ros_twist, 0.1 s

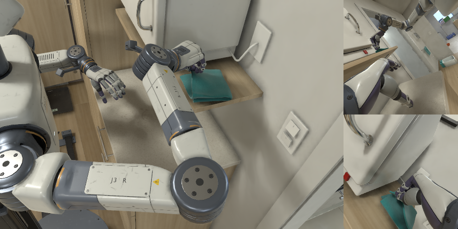R 546 34 1242, 44 23 -87, 77 39 50, 0, tips 15 43 125, 22 50 125, 3 50 127, -13 47 122, -27 49 109. L 329 207 1009, 30 -64 -71, -30 64 -71, 96, tips 15 12 123, 21 -106 124, 4 -106 125, -13 -107 122, -28 -104 102. Base. Camera 196 -584 1778, 31 61 -73, 93 -37 8

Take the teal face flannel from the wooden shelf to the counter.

right_twist: {linear: {x: -0.037, y: -0.021, z: 0.077}, angular: {x: -0.14, y: 0.23, z: 0.04}}
right_gripper: {position: 0.000}
right_thumb: {thumb_x: 0.000, thumb_y: 0.000, thumb_z: 0.000}
right_index: {index_x: 0.000, index_y: 0.000, index_z: 0.000}
right_middle: {middle_x: 0.000, middle_y: 0.000, middle_z: 0.000}
right_ring: {ring_x: 0.000, ring_y: 0.000, ring_z: 0.000}
right_little: {little_x: 0.000, little_y: 0.000, little_z: 0.000}
left_twist: {linear: {x: 0.000, y: 0.000, z: 0.000}, angular: {x: 0.00, y: 0.00, z: 0.00}}
left_gripper: {position: 0.096}
left_thumb: {thumb_x: 0.000, thumb_y: 0.000, thumb_z: 0.000}
left_index: {index_x: 0.000, index_y: 0.000, index_z: 0.000}
left_middle: {middle_x: 0.000, middle_y: 0.000, middle_z: 0.000}
left_ring: {ring_x: 0.000, ring_y: 0.000, ring_z: 0.000}
left_little: {little_x: 0.000, little_y: 0.000, little_z: 0.000}
cmd_vel: {linear: {x: 0.000, y: 0.000}, angular: {z: 0.00}}
